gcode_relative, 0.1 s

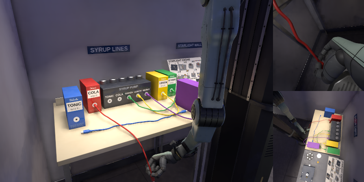R 247 -129 657, 67 52 -53, 40 -85 -34, 0, tips 23 43 128, 25 65 130, 8 52 81, -13 49 72. Base. Camera 454 521 1364, -19 -92 -33, -98 21 -1

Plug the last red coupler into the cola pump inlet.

G4 P0
